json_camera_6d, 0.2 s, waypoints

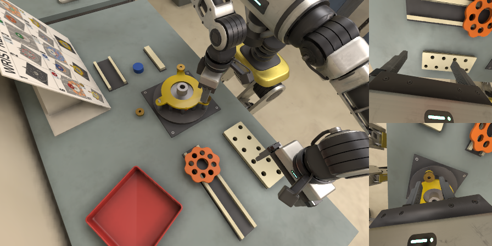R 71 -96 562, -9 45 89, -40 80 -45, 43. L 232 141 457, -8 45 89, -45 -81 37, 110. Base. Camera 566, 8 -45 -89
{"right": {"position": [0.071, -0.096, 0.562], "rotation": [0.910, 0.400, -0.107, -0.403, 0.798, -0.447], "gripper": 0.043}, "left": {"position": [0.232, 0.141, 0.457], "rotation": [-0.889, 0.370, -0.271, -0.451, -0.812, 0.370], "gripper": 0.110}, "base": [0.000, 0.000, 0.000]}

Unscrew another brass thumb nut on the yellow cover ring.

{"right": {"position": [0.076, -0.096, 0.562], "rotation": [0.895, 0.427, -0.128, -0.437, 0.784, -0.440], "gripper": 0.043}, "left": {"position": [0.232, 0.141, 0.457], "rotation": [-0.889, 0.370, -0.271, -0.451, -0.812, 0.370], "gripper": 0.110}, "base": [0.000, 0.000, 0.000]}
